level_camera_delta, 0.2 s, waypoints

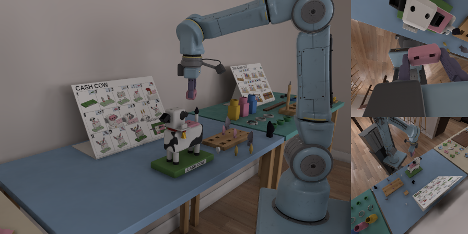R 53 182 927, 0 100 0, 18 0 98, 53. Base. Camera 461, 0 27 96, 100 -2 0

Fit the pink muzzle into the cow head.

R482506493500536500490 B500500500
